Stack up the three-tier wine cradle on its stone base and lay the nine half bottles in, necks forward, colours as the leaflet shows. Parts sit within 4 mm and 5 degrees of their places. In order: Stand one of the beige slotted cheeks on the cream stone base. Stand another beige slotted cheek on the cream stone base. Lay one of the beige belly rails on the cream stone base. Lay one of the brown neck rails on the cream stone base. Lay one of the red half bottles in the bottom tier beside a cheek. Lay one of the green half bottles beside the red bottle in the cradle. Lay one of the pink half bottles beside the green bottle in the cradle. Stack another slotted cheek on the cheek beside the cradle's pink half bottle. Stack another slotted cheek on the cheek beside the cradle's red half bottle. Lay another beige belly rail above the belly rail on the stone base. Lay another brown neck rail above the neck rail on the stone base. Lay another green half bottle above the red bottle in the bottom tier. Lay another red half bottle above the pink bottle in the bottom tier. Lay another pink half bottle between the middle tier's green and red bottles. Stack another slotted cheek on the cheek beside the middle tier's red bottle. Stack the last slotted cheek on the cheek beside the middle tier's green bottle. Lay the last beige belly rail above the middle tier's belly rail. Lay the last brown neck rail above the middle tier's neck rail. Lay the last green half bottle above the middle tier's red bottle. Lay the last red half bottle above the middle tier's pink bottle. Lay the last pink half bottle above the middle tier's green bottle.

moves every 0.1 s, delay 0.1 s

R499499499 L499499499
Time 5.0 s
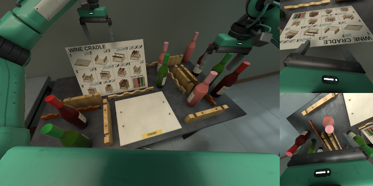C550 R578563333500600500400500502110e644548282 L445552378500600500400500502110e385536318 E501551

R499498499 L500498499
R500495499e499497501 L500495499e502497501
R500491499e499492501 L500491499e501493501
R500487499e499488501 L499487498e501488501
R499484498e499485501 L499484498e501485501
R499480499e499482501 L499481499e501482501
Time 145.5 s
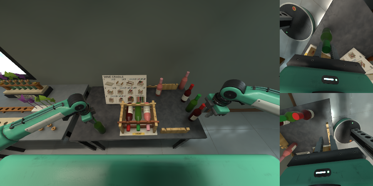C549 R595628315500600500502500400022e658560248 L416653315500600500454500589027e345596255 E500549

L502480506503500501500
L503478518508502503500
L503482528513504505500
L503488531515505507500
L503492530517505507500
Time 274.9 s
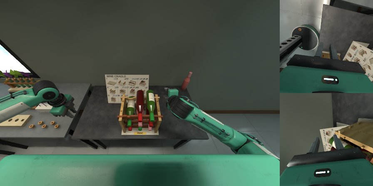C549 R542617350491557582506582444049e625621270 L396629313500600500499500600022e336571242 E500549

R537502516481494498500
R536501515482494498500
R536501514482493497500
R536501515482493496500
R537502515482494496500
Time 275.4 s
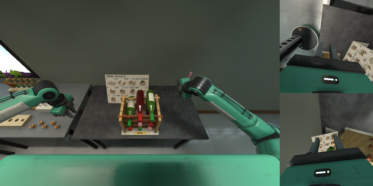C549 R560618359487581558518559422049e637604273 L396629313500600500499500600022e336571242 E500549

R538502516482494496500
R539503515482493495500
R539504514482493495500
R538506514483493494500
R538508514483494494500
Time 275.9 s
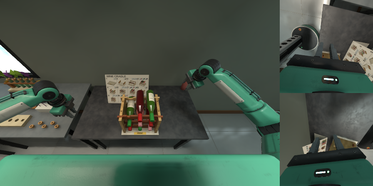C549 R580620367490596528533530410049e638596280 L396629313500600500499500600022e336571242 E500549

R538510514483494493500
R537516513484494493500
R535525513487495494500
R528529510491496495500
R517527506495498496500
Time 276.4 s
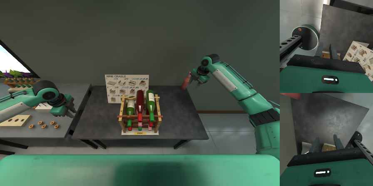C549 R598630374498600501543502410049e633593288 L396629313500600500499500600022e336570242 E500549

R506519502
R502509500500500499500
hold
R500499499
hold
hold
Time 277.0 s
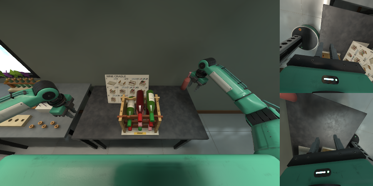C549 R600636376500600500544500410049e632595289 L396629313500600500499500600022e336570242 E500549

hold
R500500499
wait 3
B502499500
B510495500
R501499500 B521490499
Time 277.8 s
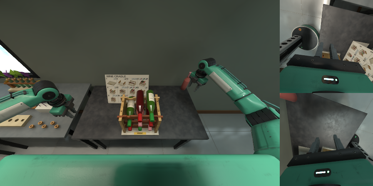C549 R600636376500600500544500410049e632595290 L396629313500600500499500600022e336571243 E500549

B532486499
B542482499
B549478499
B554475499
B556474499
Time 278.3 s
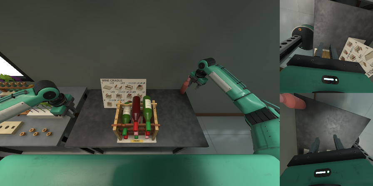C549 R600636376500600500544500410049e633595292 L396629313500600500499500600022e337571245 E500549

B557474499
B555475499
B549478499
B542481499
B533485499
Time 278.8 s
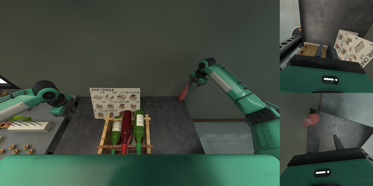C549 R599636375500600499544499410049e632594290 L396629312500600499499501600022e336570242 E500549

B522490499
B511495500
hold
hold
R499499499
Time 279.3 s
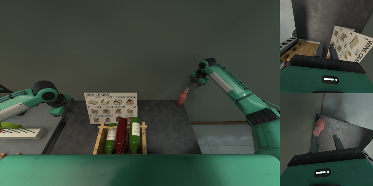C549 R600636375500600500544500410049e632594288 L396629312500600500499500600022e335570241 E500549

hold
hold
hold
hold
hold
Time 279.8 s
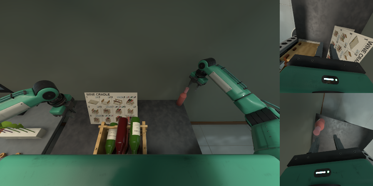C549 R600636376500600500544500410049e631595289 L396629313500600500499500600022e335570241 E500549

R498496503
R497494510
R497494520
R499497524
R498501519501499500500
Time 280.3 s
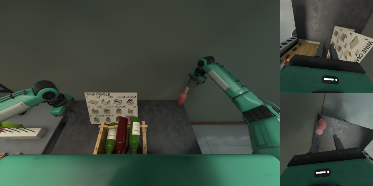C549 R599634382500600500544500410049e627594295 L396629313500600500499500600022e336571242 E500549

R498504509
R500503502
hold
hold
hold
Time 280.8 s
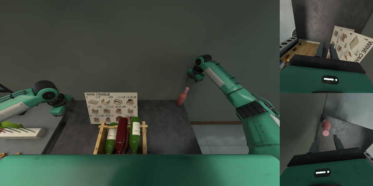C549 R598636386500600500545500411049e625594297 L396629313500600500499500600022e335570242 E500549

R500512499
R500525498
R500533498
R501531500
R501525500
